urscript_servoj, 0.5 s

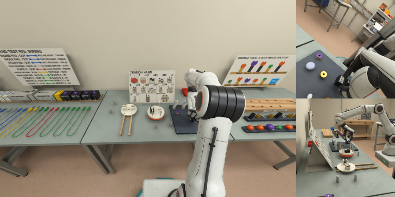R joints 12 27 83 -61 132 112, 514 -163 63, 0 0 -100, -99 -15 0, 11, tips 21 44 176, 22 88 178, 9 64 90, -14 60 80, -31 60 72. Torso joints 358. Base. Camera 28 157 620, 78 1 -62, 1 -100 0
servoj([0.2078, 0.4695, 1.4541, -1.0619, 2.3022, 1.9523])
rq_move(235)
set_thumb([0.021, 0.044, 0.176])
set_index([0.022, 0.088, 0.178])
set_middle([0.009, 0.064, 0.090])
set_ring([-0.014, 0.060, 0.080])
set_little([-0.031, 0.060, 0.072])
set_torso([0.358])
set_base([0.000, 0.000, 0.0000])

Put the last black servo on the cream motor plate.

servoj([0.0282, 0.4302, 1.4941, -1.1186, 2.2202, 1.8161])
rq_move(255)
set_thumb([0.022, 0.060, 0.172])
set_index([0.024, 0.070, 0.173])
set_ring([-0.015, 0.061, 0.079])
set_base([0.000, 0.000, 0.0001])
